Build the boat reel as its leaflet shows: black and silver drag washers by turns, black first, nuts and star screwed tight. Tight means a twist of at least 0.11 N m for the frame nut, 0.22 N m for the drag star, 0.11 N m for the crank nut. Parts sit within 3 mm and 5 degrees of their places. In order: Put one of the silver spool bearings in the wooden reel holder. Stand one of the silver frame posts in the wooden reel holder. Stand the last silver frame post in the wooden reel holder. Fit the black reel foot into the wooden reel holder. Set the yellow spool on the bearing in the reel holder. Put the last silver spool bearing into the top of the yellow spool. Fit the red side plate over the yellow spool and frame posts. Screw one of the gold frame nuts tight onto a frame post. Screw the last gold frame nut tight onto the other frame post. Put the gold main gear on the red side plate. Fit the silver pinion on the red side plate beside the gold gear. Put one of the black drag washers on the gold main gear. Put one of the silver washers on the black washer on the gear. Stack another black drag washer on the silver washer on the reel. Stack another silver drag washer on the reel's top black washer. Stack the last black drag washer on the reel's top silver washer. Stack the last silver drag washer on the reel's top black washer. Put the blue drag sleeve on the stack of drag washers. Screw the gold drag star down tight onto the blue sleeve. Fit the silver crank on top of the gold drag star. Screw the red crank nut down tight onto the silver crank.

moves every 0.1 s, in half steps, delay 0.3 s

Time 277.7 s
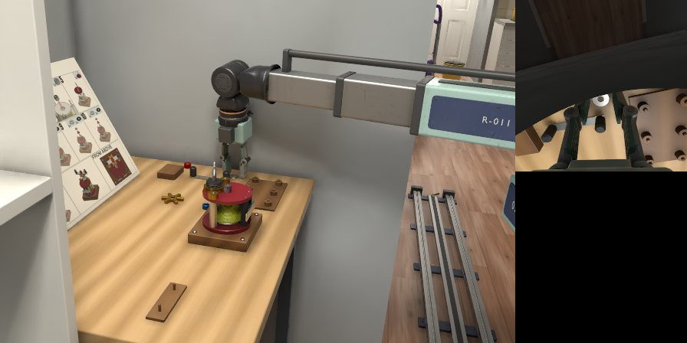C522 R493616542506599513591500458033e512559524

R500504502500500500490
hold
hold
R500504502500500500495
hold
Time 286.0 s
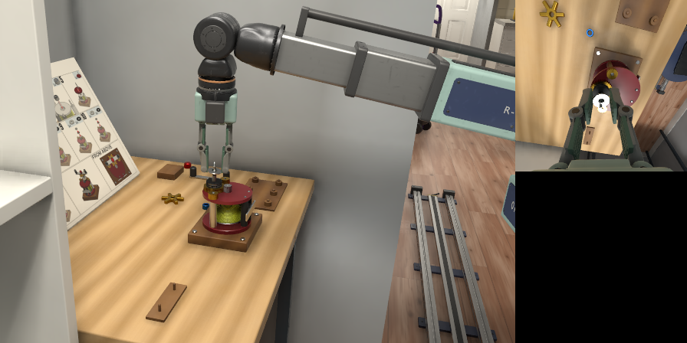C522 R486586474499600504600501502024e511534469

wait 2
R500498500
R500498500494500499500
R498498502482498499500
R498500502478498498500
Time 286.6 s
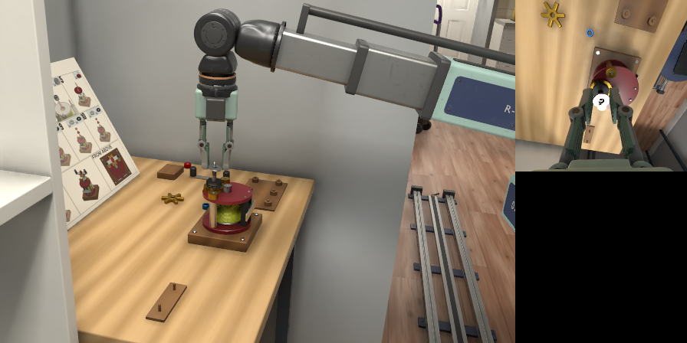C522 R486585475499600504600501502023e511533469

R498500502
hold
R500504500
R500506500
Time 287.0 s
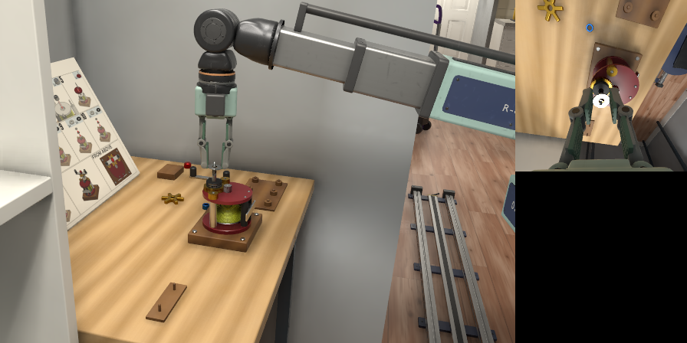C522 R486585475500600494600500503023e510532473

R500508500
R500510500
R500512498
R498514498
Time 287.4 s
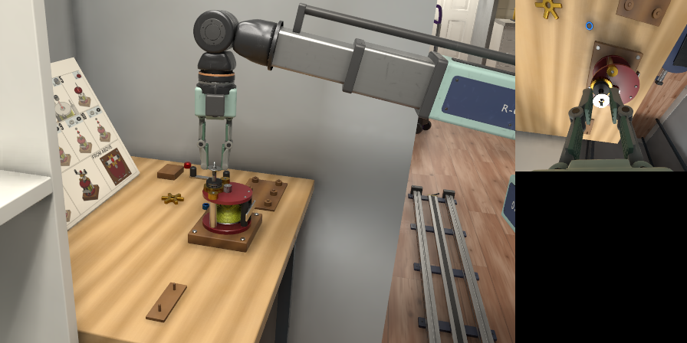C522 R486586475500600493600500503023e510533475

R500514500
R500514500
R500512500
R500512500
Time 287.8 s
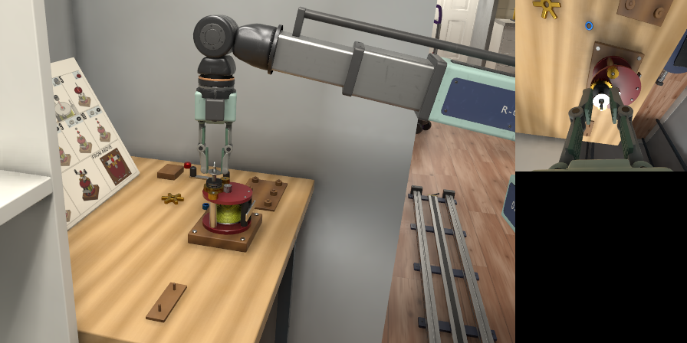C522 R486588475500600493600500503023e510535475

R500512500
R500510500
hold
hold
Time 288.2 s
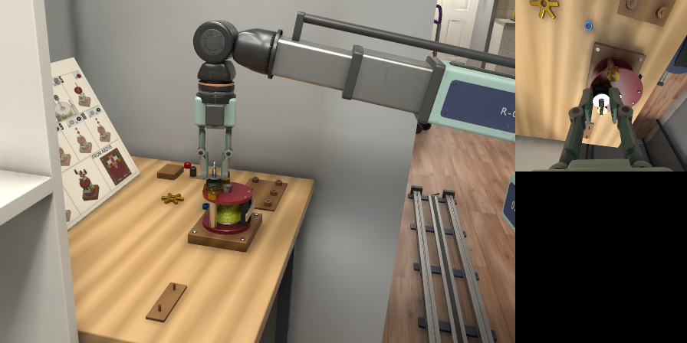C522 R486590475500600493600500503023e510536475

hold
R500500500500500500506
hold
hold
hold
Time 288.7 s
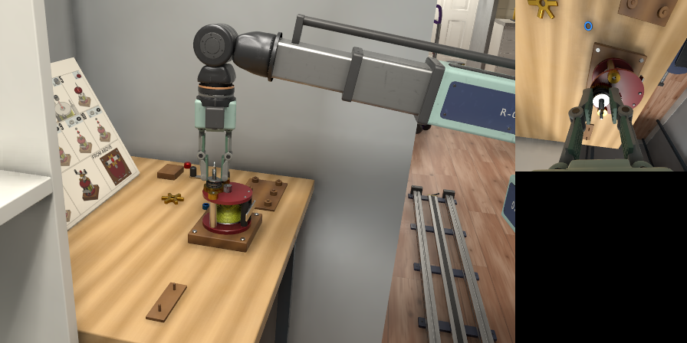C522 R485591475500600493600500503023e510538475

R500496500
R500478500
R502458502
R497452516502504500500
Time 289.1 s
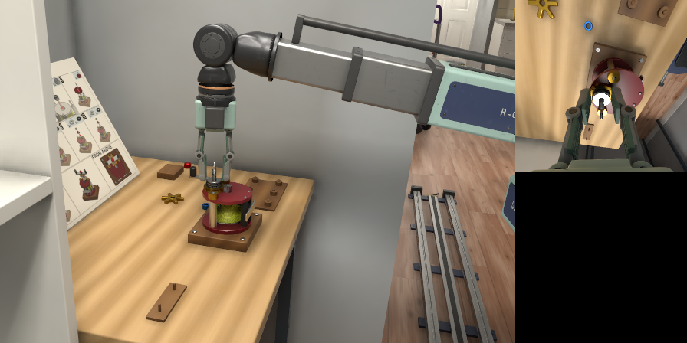C522 R485591475500600493600500503029e510538475

R492466535502506500500
R483504564504512499500
R477544583506516499500
R477580585506518499500
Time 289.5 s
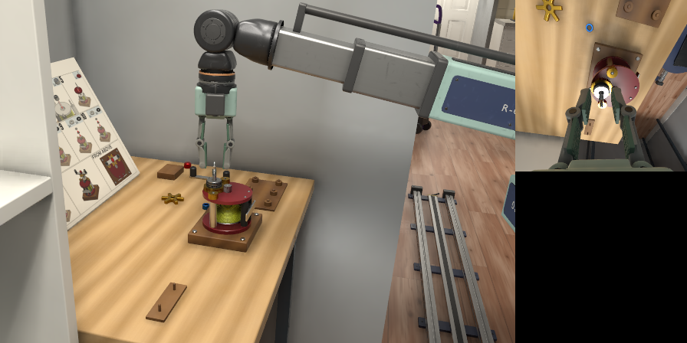C522 R485584477500600494600500501029e509531476

R481598574506518499500
R487602553506516499500
R492596535506512501500
R497574518504508501500
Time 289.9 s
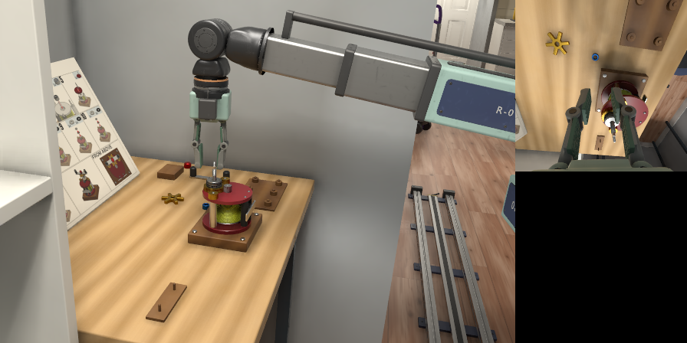C522 R482593490500600497600500492029e506537485

R501548508
R500524502
R500510500
hold
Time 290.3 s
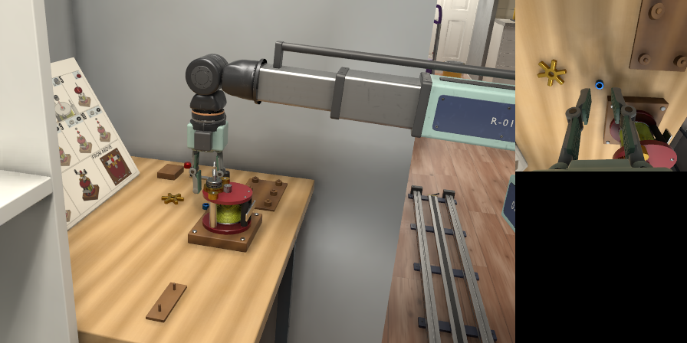C522 R480609496500600499599500485029e505551490

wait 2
R498506500
R498514500
R496524499
R498528500
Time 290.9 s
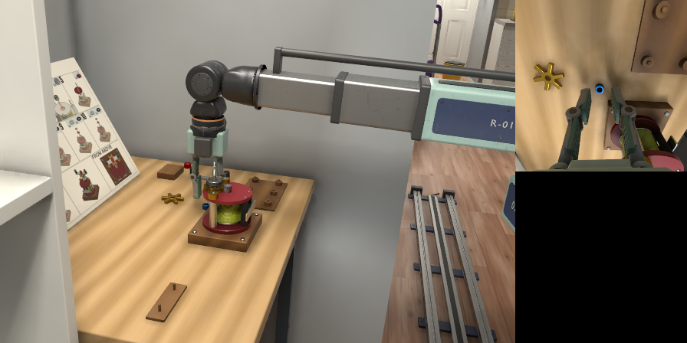C522 R480611496500600500599500485029e505554490

R498522500
R498514500
hold
R500504500
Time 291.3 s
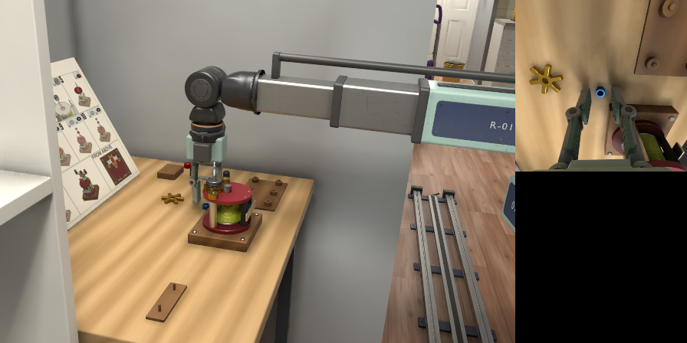C522 R480614496500600500599500485029e504557490

R500502500500500500480
hold
hold
hold
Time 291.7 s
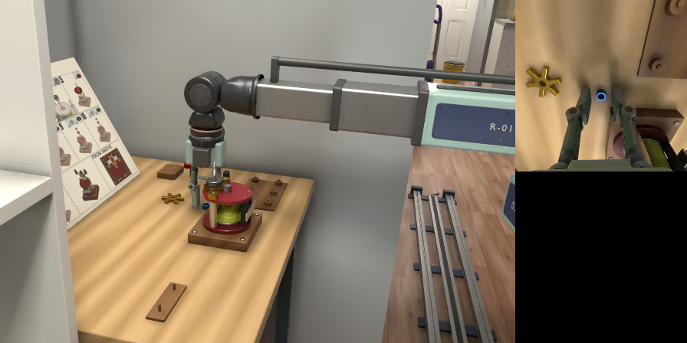C522 R480616496500600500599500485029e504559490

hold
hold
R500500500500500500495
R500498500
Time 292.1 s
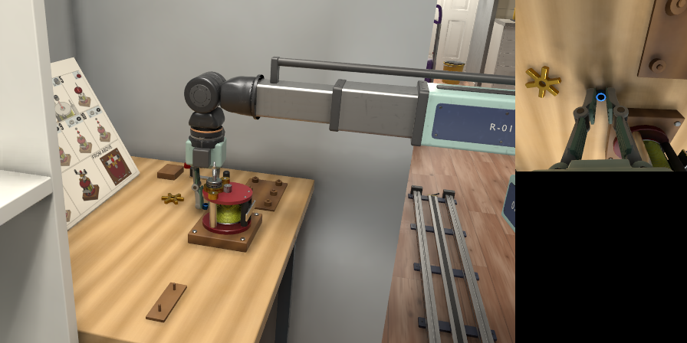C522 R480616496500600500599500485014e504559490

R502494500
R502480500
R502460498500498500500
R502432486500496500500
R502408474500492500500
R505394458500490500500
R509390447500488500500
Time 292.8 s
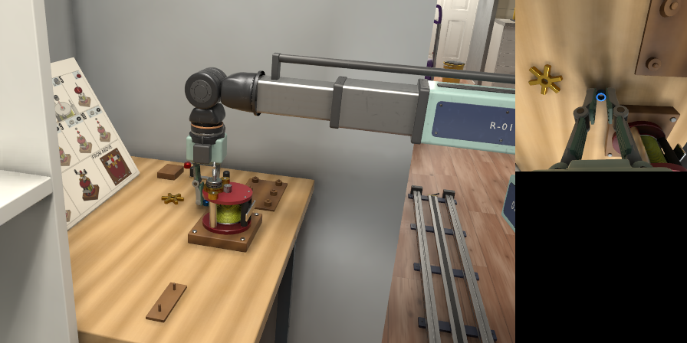C522 R480613496500600500599500485014e504556490

R513392437500486500500
R516398430500486498500
R519410424498486498500
R519428424498486500500
